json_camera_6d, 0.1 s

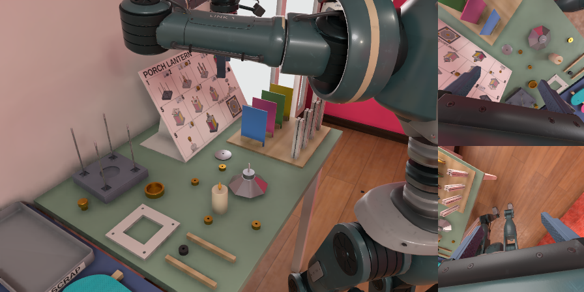R 580 -313 885, 0 83 55, 99 -8 12, 110. L 13 -214 886, 1 83 56, -13 55 -82, 110. Base. Camera 614, 0 -83 -55
{"right": {"position": [0.580, -0.313, 0.885], "rotation": [-0.147, -0.548, 0.823, 0.989, -0.082, 0.121], "gripper": 0.110}, "left": {"position": [0.013, -0.214, 0.886], "rotation": [0.992, 0.066, -0.109, -0.127, 0.554, -0.823], "gripper": 0.110}, "base": [0.000, 0.000, 0.000]}

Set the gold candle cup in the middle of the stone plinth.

{"right": {"position": [0.580, -0.313, 0.885], "rotation": [-0.147, -0.549, 0.823, 0.989, -0.083, 0.121], "gripper": 0.110}, "left": {"position": [0.001, -0.203, 0.880], "rotation": [0.999, 0.029, -0.039, -0.049, 0.557, -0.829], "gripper": 0.110}, "base": [0.000, 0.000, 0.000]}
